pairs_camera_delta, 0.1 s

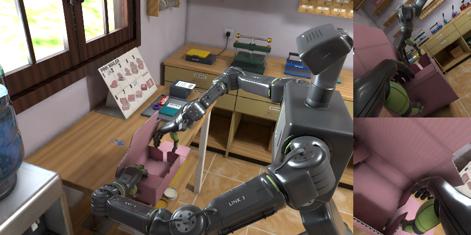R -46 127 1217, -9 88 47, -94 -23 24, 61, tips 15 11 124, 21 88 125, 4 86 125, -12 88 121, -27 89 109. L -133 246 1049, 18 42 89, -35 87 -35, 55, tips 15 -12 124, 21 -82 125, 5 -82 125, -13 -82 122, -27 -84 110. Base. Camera 1644, 5 -85 -52

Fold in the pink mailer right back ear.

R: position x=+2 y=+7 z=+4 rotation rx=+0.2 ry=+0.2 rz=-0.3 grip=+2 thumb thumb_x=+0 thumb_y=-3 thumb_z=+0 index index_x=+0 index_y=-3 index_z=+1 middle middle_x=+0 middle_y=+0 middle_z=+0 ring ring_x=+0 ring_y=+0 ring_z=+0 little little_x=+0 little_y=-1 little_z=+0 | L: position x=+0 y=+5 z=+4 rotation rx=-1.0 ry=-0.2 rz=+0.4 grip=-1 thumb thumb_x=+0 thumb_y=-1 thumb_z=+0 index index_x=+0 index_y=+0 index_z=+0 middle middle_x=+0 middle_y=+0 middle_z=+0 ring ring_x=+0 ring_y=+0 ring_z=+0 little little_x=+0 little_y=+0 little_z=+0 | base forward=+0 left=+0 turn_left=+0.0
